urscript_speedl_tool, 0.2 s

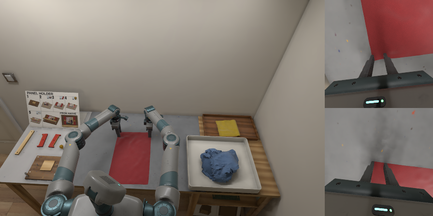R -79 1335 1056, -2 100 0, -2 0 -100, 36. L -324 1335 1057, 2 100 0, -2 0 -100, 36. Base. Camera 1349, 1 70 71, 100 -2 0

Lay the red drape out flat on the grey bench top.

speedl(in_tool([0.000, 0.006, 0.008, 0.00, 0.00, 0.00]), a=5) # right
rq_move(183) # right
speedl(in_tool([0.002, -0.001, 0.006, 0.00, 0.00, 0.00]), a=5) # left
rq_move(184) # left
set_base([0.000, 0.000, 0.00])
